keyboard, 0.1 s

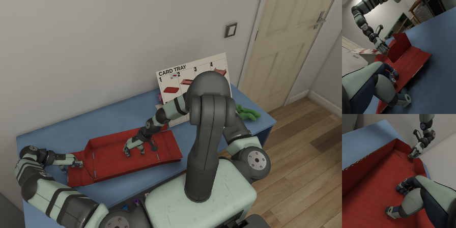R -168 897 627, 0 100 0, -100 0 -10, 47, tips 11 8 104, 18 66 105, 3 69 105, -10 70 102. L -435 909 549, 17 98 5, -94 18 -29, 19, tips 13 -17 90, 14 -62 91, 5 -37 63, -8 -34 56. Base. Camera 911, 0 71 71, 100 0 0

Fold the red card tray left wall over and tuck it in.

R> x1 L> d3 r5
